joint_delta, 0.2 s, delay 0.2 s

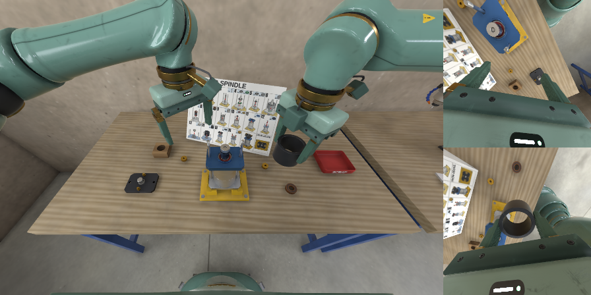R joints 126 43 -101 121 -103 106 -76, 401 -163 283, 0 0 -100, -89 -46 0, 65. L joints 110 26 -83 102 145 -123 -20, 454 83 293, 0 -1 -100, -64 77 -1, 106. Torso joints 291. Base. Head 0 48. Camera 164 0 545, 67 0 -74, 0 -100 0

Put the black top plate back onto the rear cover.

R506343541350529537661490 L482664488568488494548500 T501 B500500500
